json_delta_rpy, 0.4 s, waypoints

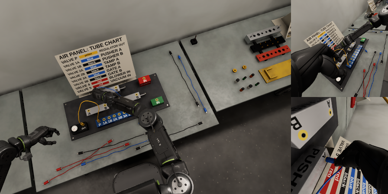R 720 14 100, 74 -13 -66, 18 98 0, 0, tips 11 36 105, 14 45 106, 5 38 53, -9 35 48, -18 34 43. L 434 218 379, -24 -35 -91, -82 57 0, 14, tips 12 -21 105, 13 -58 105, 5 -37 62, -8 -34 55, -18 -33 50. Base. Camera 186 -123 1220, 33 -11 -94, -34 -94 -1

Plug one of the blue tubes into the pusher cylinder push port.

{"right": {"position": {"x": -0.2, "y": 1.1, "z": 1.4}, "rotation": {"roll": -0.1, "pitch": 0.0, "yaw": 0.0}, "grip": 0.05, "thumb": {"thumb_x": 2.1, "thumb_y": -8.5, "thumb_z": -1.9}, "index": {"index_x": -1.2, "index_y": 6.2, "index_z": -1.2}, "middle": {"middle_x": 0.0, "middle_y": -1.9, "middle_z": 8.9}, "ring": {"ring_x": 0.0, "ring_y": -0.9, "ring_z": 6.6}, "little": {"little_x": 0.4, "little_y": -1.0, "little_z": 7.0}}, "left": {"position": {"x": -1.1, "y": 0.7, "z": 0.4}, "rotation": {"roll": 0.0, "pitch": -0.1, "yaw": 0.0}, "thumb": {"thumb_x": 0.1, "thumb_y": 0.2, "thumb_z": 0.0}, "index": {"index_x": -0.2, "index_y": -0.2, "index_z": 0.0}, "ring": {"ring_x": 0.0, "ring_y": 0.0, "ring_z": 0.1}, "little": {"little_x": 0.2, "little_y": 0.0, "little_z": 0.0}}}
